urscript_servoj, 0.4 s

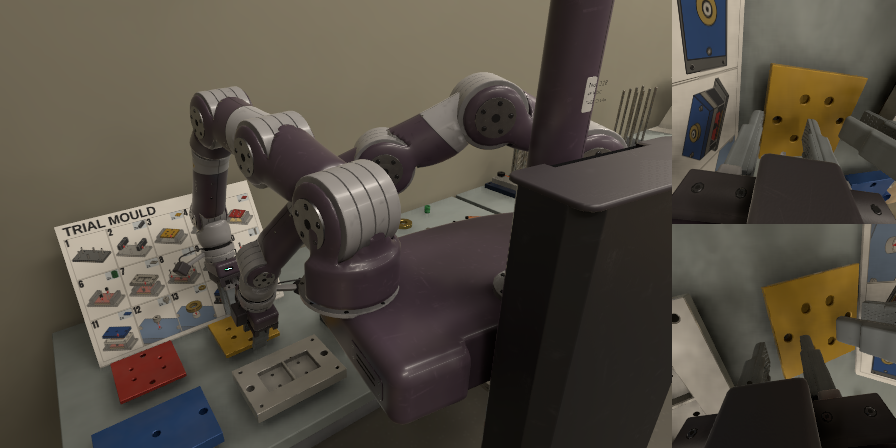R joints -65 62 42 33 -32 35 -9, 357 275 48, 37 5 -93, 92 14 37, 36. L joints 14 74 -4 82 -2 43 -93, 455 296 48, -27 -5 -96, -95 -15 28, 45. Torso joints 862. Base. Camera -378 387 644, 83 -34 -44, -40 -91 -5
servoj([-1.1279, 1.0797, 0.7276, 0.5764, -0.5648, 0.6138, -0.1522]) # right
rq_move(159) # right
servoj([0.2475, 1.2931, -0.0632, 1.4378, -0.0361, 0.7524, -1.6308]) # left
rq_move(133) # left
set_torso([0.862])
set_base([0.000, 0.000, 0.0000])

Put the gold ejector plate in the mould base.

servoj([-1.1206, 1.1418, 0.6726, 0.5412, -0.5454, 0.6315, -0.1798]) # right
servoj([0.2469, 1.3037, -0.0622, 1.4268, -0.0358, 0.7499, -1.6304]) # left
set_base([0.000, 0.000, -0.0003])
